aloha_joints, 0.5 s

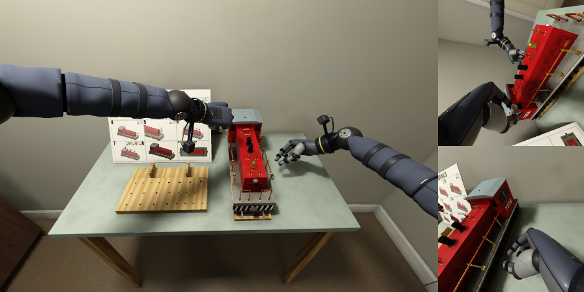R joints 62 51 -67 69 -62 56 -165, 614 -241 887, -30 75 -59, 95 14 -29, 4, tips 15 32 125, 16 60 125, 6 43 74, -10 40 66, -21 39 59. L joints 114 20 -124 88 89 -12 -23, 659 -21 1009, 66 -4 -75, -2 100 -7, 1, tips 14 -34 124, 16 -57 126, 7 -44 66, -10 -42 59, -21 -41 53. Torso joints 656. Base. Camera 134 -3 1376, 76 -2 -65, -2 -100 0
[1.983, 0.345, -2.172, 1.536, 1.549, -0.216, -0.393, 0.01, 0.014, -0.034, 0.124, 0.016, -0.057, 0.126, 0.007, -0.044, 0.066, -0.010, -0.042, 0.059, -0.021, -0.041, 0.053, 1.080, 0.892, -1.168, 1.198, -1.084, 0.980, -2.876, 0.05, 0.015, 0.032, 0.125, 0.016, 0.060, 0.125, 0.006, 0.043, 0.074, -0.010, 0.040, 0.066, -0.021, 0.039, 0.059, 0.656, 0.000, 0.000, 0.000]

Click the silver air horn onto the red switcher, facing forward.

[1.818, 0.164, -1.918, 1.128, 1.873, -0.433, -0.845, 0.00, 0.016, -0.045, 0.121, 0.018, -0.046, 0.122, 0.007, -0.044, 0.065, -0.011, -0.043, 0.057, -0.021, -0.041, 0.052, 1.084, 0.893, -1.168, 1.201, -1.086, 0.981, -2.872, 0.05, 0.015, 0.032, 0.124, 0.015, 0.060, 0.125, 0.006, 0.044, 0.074, -0.010, 0.040, 0.067, -0.021, 0.039, 0.059, 0.654, 0.000, 0.000, 0.000]
